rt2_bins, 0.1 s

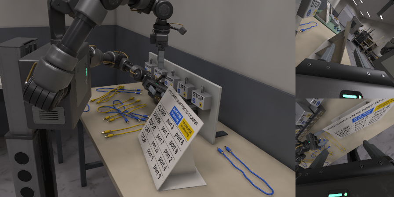R 456 32 398, 0 0 -100, 0 -100 0, 110. L 467 167 198, 23 -97 0, -84 -20 50, 60. Base. Camera 404 -1105 687, 0 93 -37, 100 1 3

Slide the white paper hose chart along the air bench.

0 128 128 128 128 128 128 0 131 116 128 128 128 127 171 128 128 128
